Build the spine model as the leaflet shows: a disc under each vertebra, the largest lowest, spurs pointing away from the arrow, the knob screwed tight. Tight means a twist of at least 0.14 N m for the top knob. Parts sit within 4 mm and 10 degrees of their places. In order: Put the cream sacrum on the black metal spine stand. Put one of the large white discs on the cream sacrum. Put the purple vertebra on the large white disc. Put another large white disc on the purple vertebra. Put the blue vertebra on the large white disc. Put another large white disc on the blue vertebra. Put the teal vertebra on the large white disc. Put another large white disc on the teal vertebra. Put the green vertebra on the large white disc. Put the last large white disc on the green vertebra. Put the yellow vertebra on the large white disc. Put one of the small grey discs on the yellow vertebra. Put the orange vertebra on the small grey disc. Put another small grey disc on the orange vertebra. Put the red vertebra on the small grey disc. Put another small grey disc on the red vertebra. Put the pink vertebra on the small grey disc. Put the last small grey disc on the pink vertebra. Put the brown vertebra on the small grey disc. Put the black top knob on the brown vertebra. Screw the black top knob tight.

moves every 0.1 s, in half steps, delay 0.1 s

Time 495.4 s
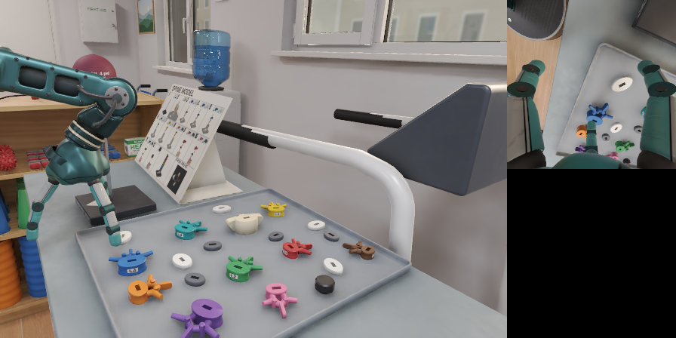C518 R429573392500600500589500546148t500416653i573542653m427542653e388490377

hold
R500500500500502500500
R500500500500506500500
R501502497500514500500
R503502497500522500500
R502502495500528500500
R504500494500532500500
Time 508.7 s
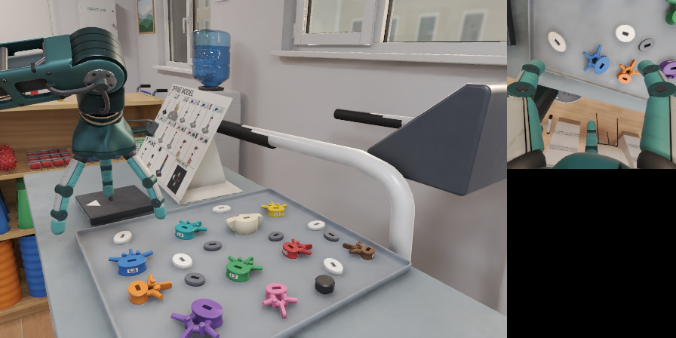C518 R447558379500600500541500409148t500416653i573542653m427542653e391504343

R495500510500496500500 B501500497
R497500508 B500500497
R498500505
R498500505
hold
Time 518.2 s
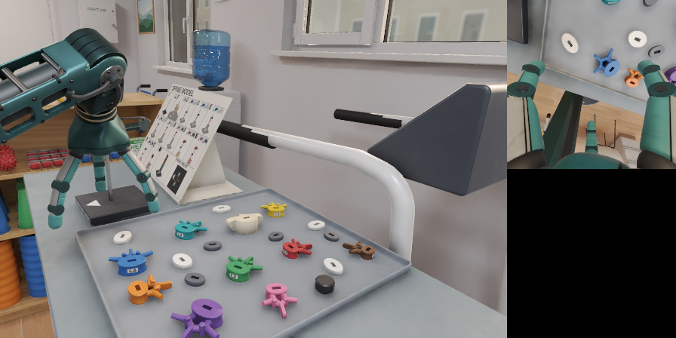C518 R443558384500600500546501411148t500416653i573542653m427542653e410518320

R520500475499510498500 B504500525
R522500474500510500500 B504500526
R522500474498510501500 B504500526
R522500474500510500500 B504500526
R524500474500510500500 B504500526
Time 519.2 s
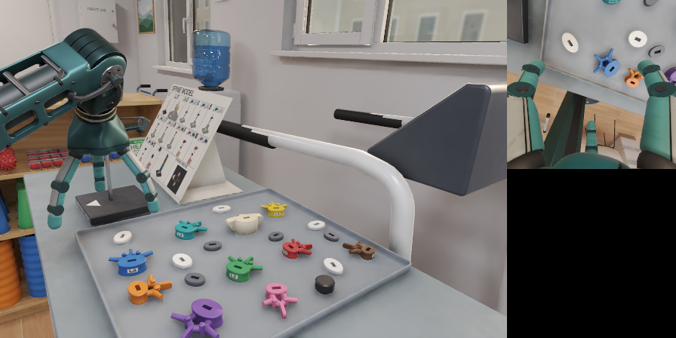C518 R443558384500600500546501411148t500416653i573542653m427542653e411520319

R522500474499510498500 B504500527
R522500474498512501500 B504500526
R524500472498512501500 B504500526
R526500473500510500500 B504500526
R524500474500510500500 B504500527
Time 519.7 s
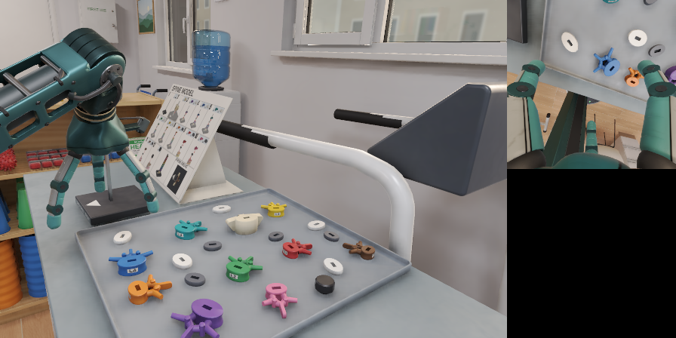C518 R442558384500600500546500411148t500416653i573542653m427542653e412521319

R522500474500510500500 B505500526
R522500473500510500500 B504500526
R524500474500510500500 B504500526
R524500474500510500500 B504500526
R524500474499510498500 B504500526
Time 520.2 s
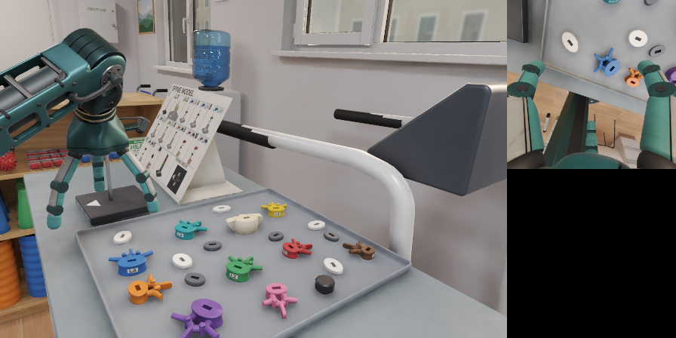C518 R442558384500600500546501411148t500416653i573542653m427542653e412522319

R522500474499510498500 B504500525
R522500474500510500500 B504500525
R522500474500510500500 B504500525
R524500474500510500500 B504500525
R522500474498510501500 B504500525
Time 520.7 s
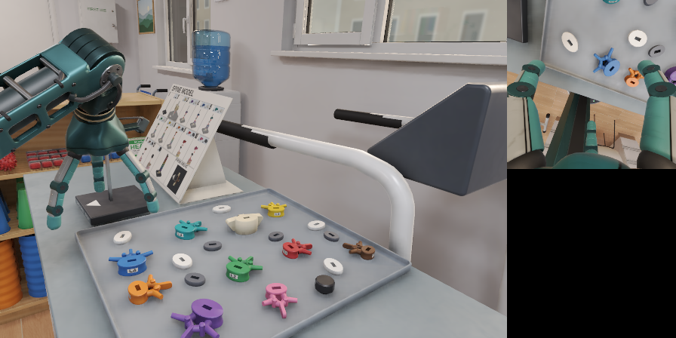C518 R442558384500600501547500411148t500416653i573542653m427542653e412523319

R523500476498510501500 B504500524
R523500476500510500500 B504500524
R522500474500510500500 B504500524
R522500474499510498500 B504500524
R521500477499510498500 B504500523
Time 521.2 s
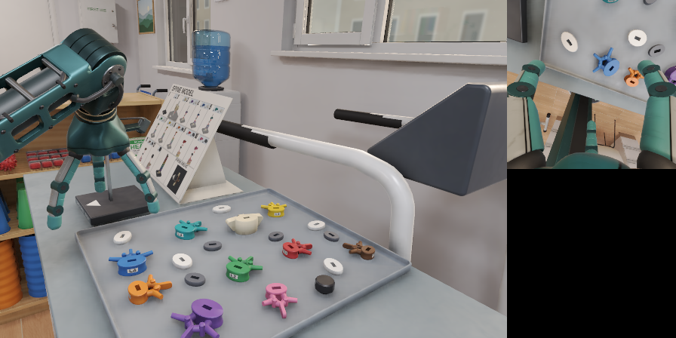C518 R443558383499600500546500411148t500416653i573542653m427542653e413524320

R521500477500510500500 B504500522
R521500477500510500500 B503500522
R521500477500508500500 B503500522
R519500478500508500500 B503500522
R519500478500508500500 B504500521
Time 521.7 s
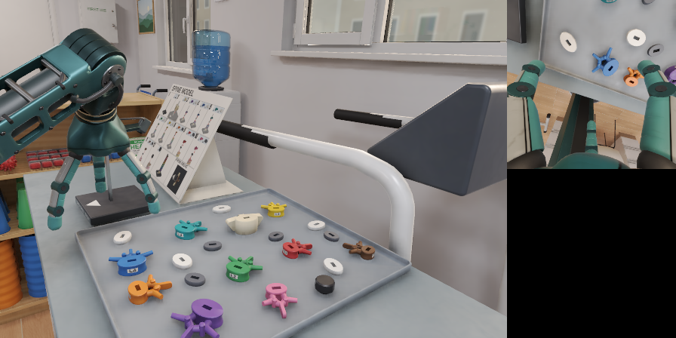C518 R443558383500600500546500411148t500416653i573542653m427542653e413525320

R519500478499508498500 B504500521
R520500480499508498500 B503500520
R520500480498508501500 B503500520
R518500480500508500500 B503500519
R518498480500508500500 B503500519
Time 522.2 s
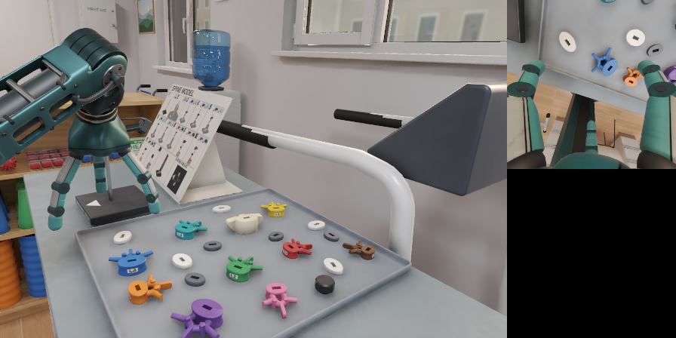C518 R443558383500600500546500411148t500416653i573542653m427542653e413525320

R518500480500508500500 B503500518
R518500480500508500500 B503500518
R516500481500508500500 B503500517
R515500484500508500500 B503500517
R515500484499506498500 B502500516
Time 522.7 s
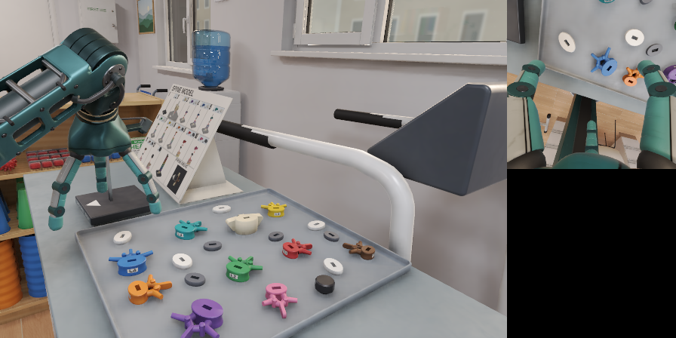C518 R444558383500600501545501411148t500416653i573542653m427542653e413526320

R515500484499506498500 B502500516
R514500482498506501500 B502500515
R515500484498506501500 B503500514
R516500485500506500500 B502500513
R514500486500506500500 B502500513
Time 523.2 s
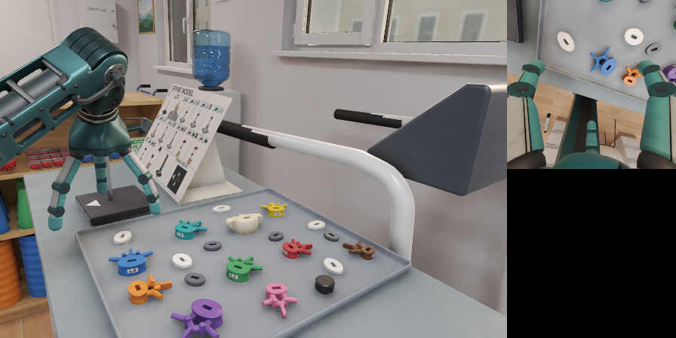C518 R444558382500600500545500411148t500416653i573542653m427542653e413526321

R512500487500506500500 B502500513
R512500487500506500500 B502500512
R510500488500506500500 B502500511
R510500488 B502500510
R511500489500504500500 B502500510
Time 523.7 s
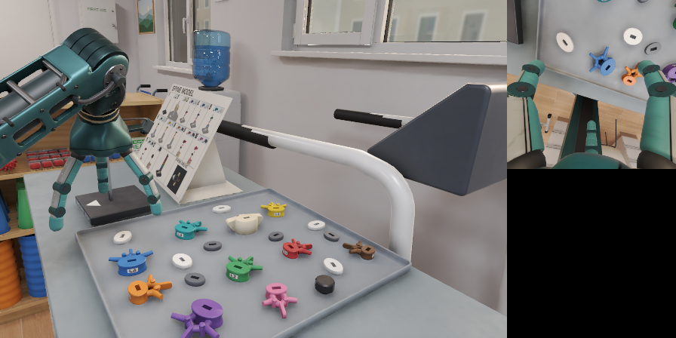C518 R444558382500600500544500410148t500416653i573542653m427542653e412526321

R511500489500504500500 B501500509
R509500490500504500500 B501500509
R507500491499504498500 B501500508
R507500491499504498500 B501500507
R508500493500504500500 B501500506
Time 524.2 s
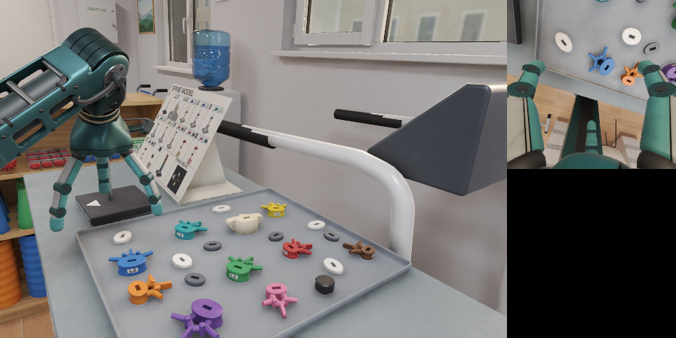C518 R445558382500600500544500410148t500416653i573542653m427542653e412527321

R508500493 B501500506
R506500493500502500500 B501500506
R506500493500502500500 B501500505
R505498496500502500500 B501500503
R505498496500502500500 B500500503
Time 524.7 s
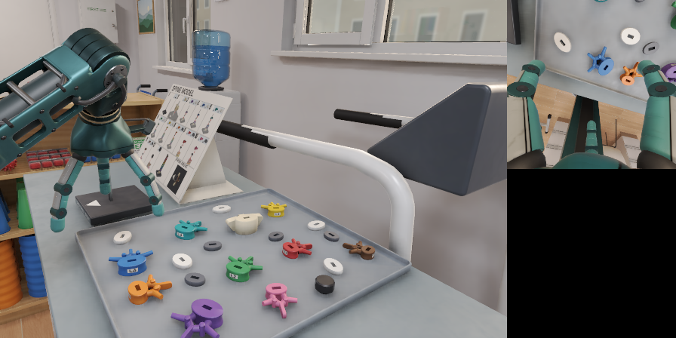C518 R445558381500600500544500410148t500416653i573542653m427542653e412527321

R505500496
R503500497500502500500
R503500497 B501500500
hold
hold
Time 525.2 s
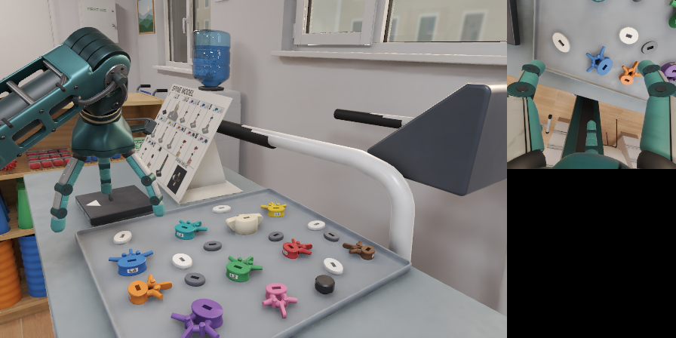C518 R446558381500600500543500410148t500416653i573542653m427542653e412527321

R502500499
hold
hold
hold
hold
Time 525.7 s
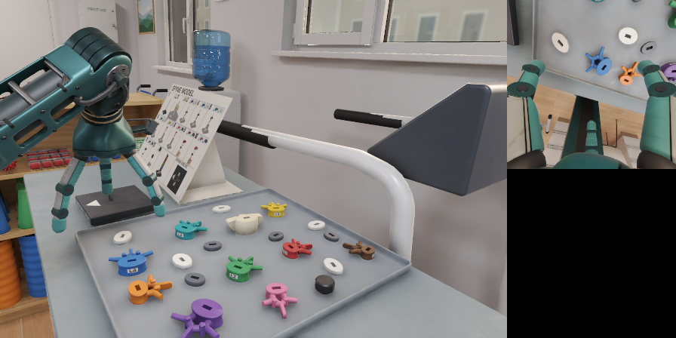C518 R446558381500600500543500410148t500416653i573542653m427542653e412527321

R508496505t500503500i498499500m502499500
R518488513t500508500i493496500m507496500
R534476521t500512500i490494500m510494500
R546468532t500510500i490494500m510494500
R561460541t500508500i491495500m509495500
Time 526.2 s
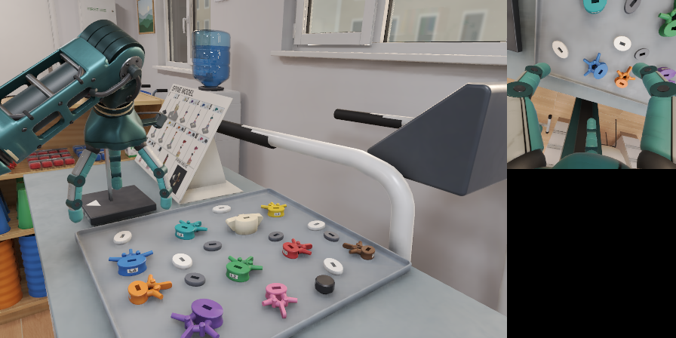C518 R451554384500600500543500410132t500426653i564537653m436537653e416526325

R569454547t500505500i491495500m509495500
R572454550t500505500i492495500m508495500
R572458550t500506500i497498500m503498500
R575460551i501500500m499500500
R576460553t500504501i490494500m510494500
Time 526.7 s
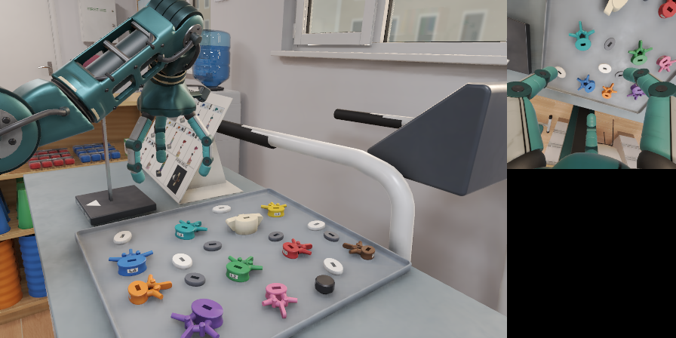C518 R470543396499600500543500410110t500435653i554531653m446531653e433517339

R576462553t500498500i499499500m501499500
R575466551t500502499
R575468551t500502499
R574470549
R571472546
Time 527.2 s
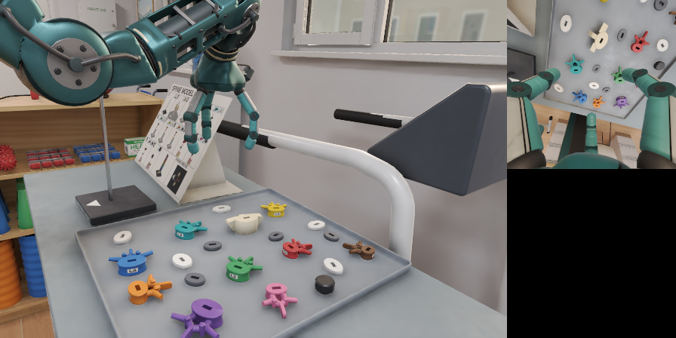C518 R490534410499600500543500410105t500439652i553530653m447530653e449500352

R560476539
R543482529
R526490518
R514496508
hold
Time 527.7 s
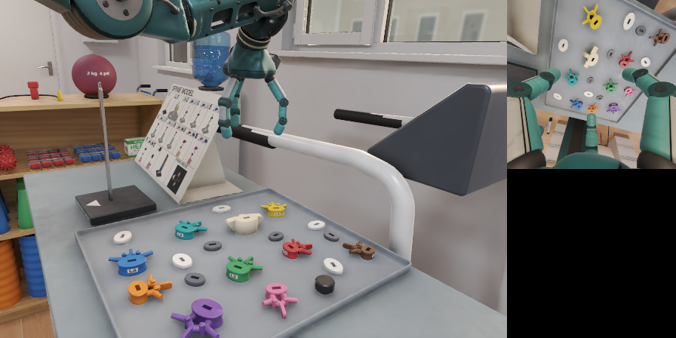C518 R502529418499600500543500410106t500439652i553531653m447531653e460482360

hold
hold
hold
R498506501e500508500
R498518501e500520500
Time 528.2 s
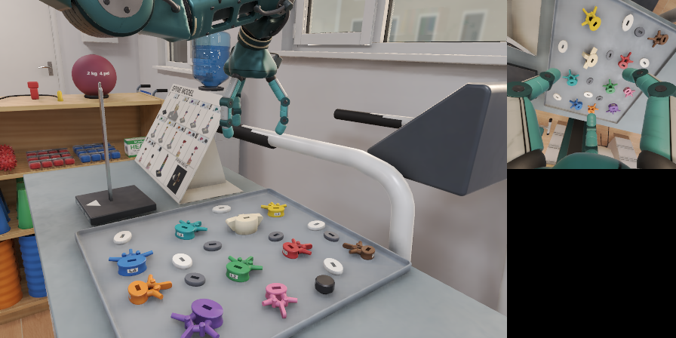C518 R502529418500600500543500410106t500439652i553531653m447531653e460481360

R500532500e500534500
R500544500e500542500
R500554500e499544498
R500550500e499542498
R500542500e500540500
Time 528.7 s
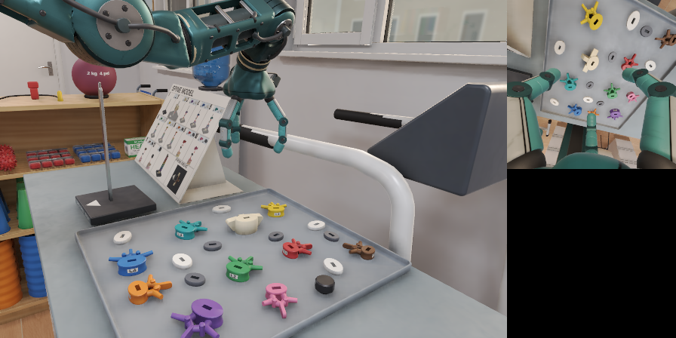C518 R502540418500600500543500410106t500439652i553531653m447531653e460490360

R500538500e500540500
R500536500e500540500
R500540500e500542500
R500540500e500542500
R500540500e500540500
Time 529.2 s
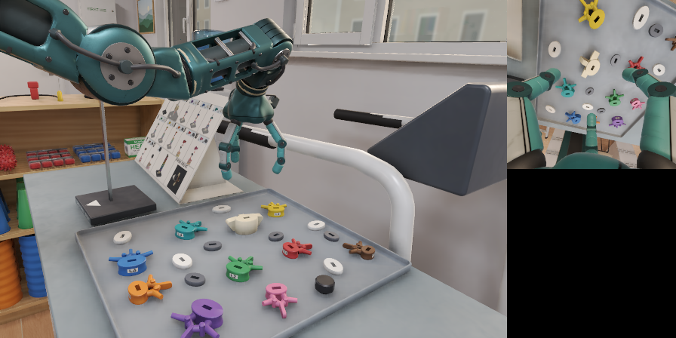C518 R502551418500600500543500410106t500439652i553531653m447531653e460501360

R500540500e500540500
R500540500e500540500
R500540500e500540500
R500540500e500540500
R500536500e500540500
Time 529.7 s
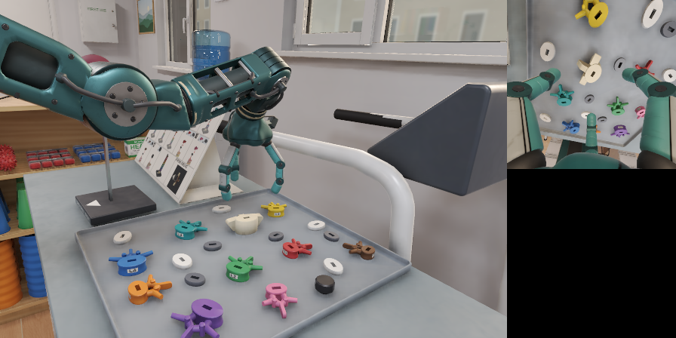C518 R502561418500600500543500410106t500439652i553531653m447531653e460511360

R500530500e503538501
R500516500e503526501
hold
hold
hold
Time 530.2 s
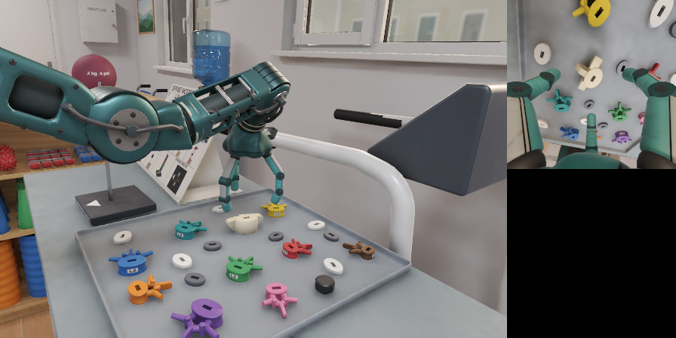C518 R502566418500600500543500410106t500439652i553531653m447531653e460519360

hold
hold
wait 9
Rt500503500i500500499m501500499
R502500499500502500500t500509500i495497499m505497499
R502500499500506500500t500513500i490494500m510494500
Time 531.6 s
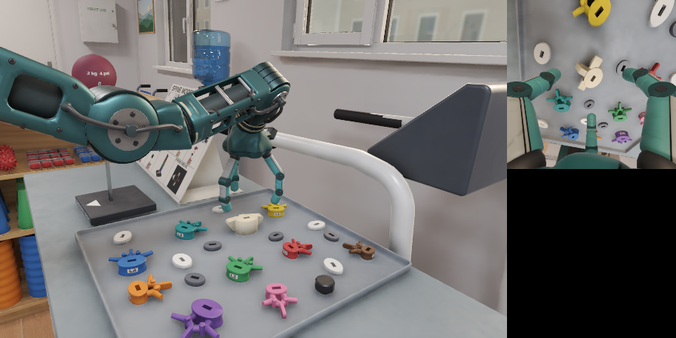C518 R502566418500600500543500410104t500440652i553530653m448530653e460519360

R502500499500510500500t500510500i489494500m511494500
R502502499500516500500i495497500m505497500
R504504499500522500500t500502500i496498500m504498500
R504506499500524500500t500504499i494496499m506497499
R504506500500526500500t500501500i499499500m501499500
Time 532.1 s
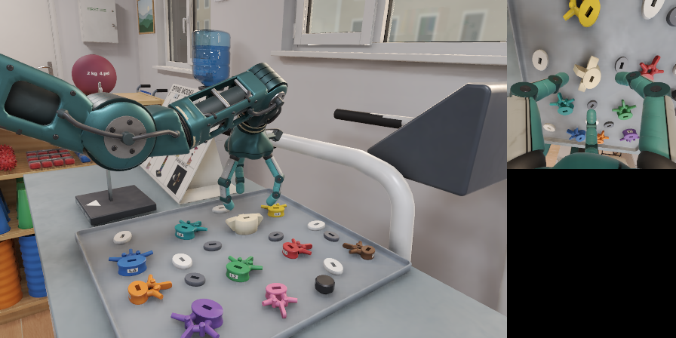C518 R503567418500600500530500405081t500452652i543525652m458524652e459521359

R504508500500526500500i499500500
R504510499500522500500m499501501
R504512499500518500500
R504510500499516498500
R502512499499514498500
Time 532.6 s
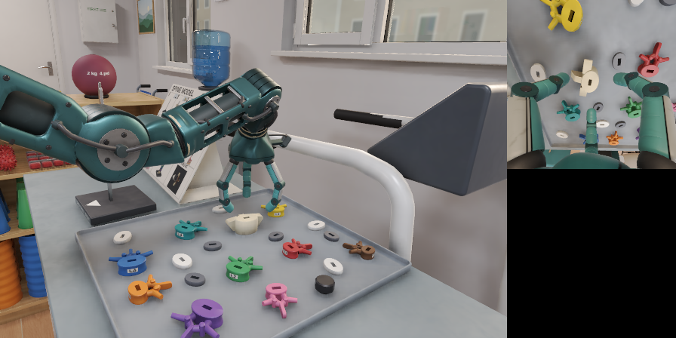C518 R504569418500600500510500400078t500453652i541523652m459524653e457525358

R502512499500508500500
R500512500500504500500
R502512499502504499500
R500514500
R502512499500502500500
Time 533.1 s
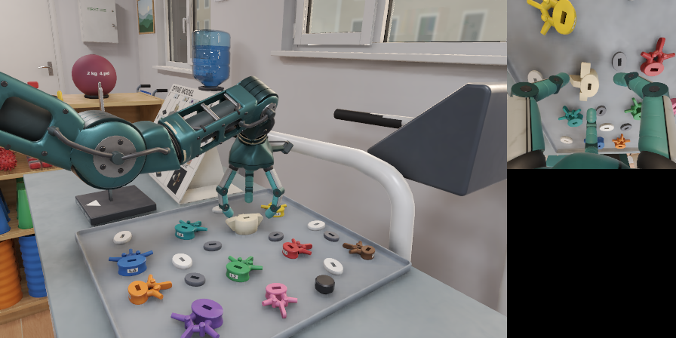C518 R504573418500600500503500400077t500453652i541523652m459524653e456527357

R500510500500502500500
R500510500
R498512501
R499512498
R500512500
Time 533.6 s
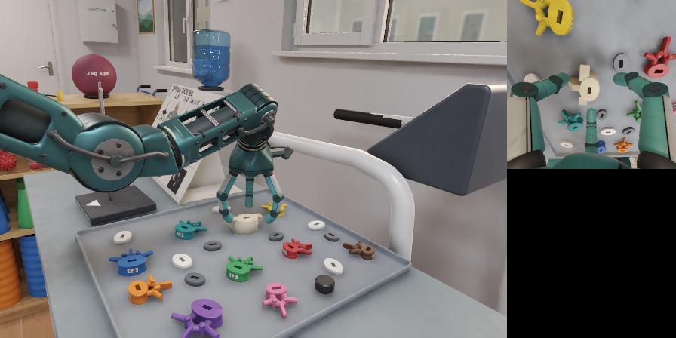C518 R504576418500600500502500400077t500453652i541523652m459524653e455528357

R500512500
R500512500
R500512500
R500512500
R500510500
